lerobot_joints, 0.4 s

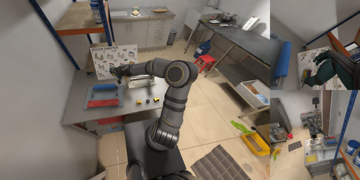R joints 32 31 57 111 42 -4 -85, 548 207 179, 35 9 -93, 65 69 32, 50, tips 12 8 104, 18 71 105, 3 71 106. Torso joints 582. Base. Head -11 55. Camera 11 145 704, 56 -11 -82, -19 -98 0
{"j1.pos": 32.0, "j2.pos": 31.4, "j3.pos": 57.2, "j4.pos": 111.1, "j5.pos": 42.5, "j6.pos": -4.1, "j7.pos": -84.5, "grip.pos": 62, "thumb_x.pos": 12.4, "thumb_y.pos": 8.1, "thumb_z.pos": 104.4, "index_x.pos": 18.0, "index_y.pos": 71.1, "index_z.pos": 105.5, "middle_x.pos": 3.3, "middle_y.pos": 70.9, "middle_z.pos": 105.6, "t1.pos": 582.3, "forward.pos": 0.0, "left.pos": 0.0, "turn_left.pos": 0.0, "pan.pos": -10.9, "tilt.pos": 55.0}

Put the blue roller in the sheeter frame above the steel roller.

{"j1.pos": 17.8, "j2.pos": 39.1, "j3.pos": 56.4, "j4.pos": 111.9, "j5.pos": 49.7, "j6.pos": -33.4, "j7.pos": -75.3, "grip.pos": 62, "thumb_x.pos": 12.2, "thumb_y.pos": 8.0, "thumb_z.pos": 104.4, "index_x.pos": 18.0, "index_y.pos": 71.1, "index_z.pos": 105.5, "middle_x.pos": 3.3, "middle_y.pos": 71.6, "middle_z.pos": 105.5, "t1.pos": 582.4, "forward.pos": 0.1, "left.pos": 0.1, "turn_left.pos": 0.0, "pan.pos": -10.9, "tilt.pos": 55.0}
